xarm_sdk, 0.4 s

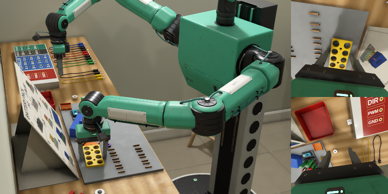R 548 -466 985, 0 0 -100, -38 -92 0, 58. L 676 31 878, -3 -9 -100, 93 -37 0, 72. Camera 1294 1138 1767, -53 -71 -46, -81 59 3
right.set_servo_cartesian([548.1, -465.8, 985.2, -179.8, 0.0, -22.6])
right.set_gripper_position(448)
left.set_servo_cartesian([675.5, 31.3, 877.6, 179.8, 5.5, 68.4])
left.set_gripper_position(557)

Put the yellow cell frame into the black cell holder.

right.set_servo_cartesian([548.1, -465.7, 985.3, -179.8, 0.0, -22.6])
left.set_servo_cartesian([675.9, 31.1, 874.6, 179.8, 5.5, 68.4])
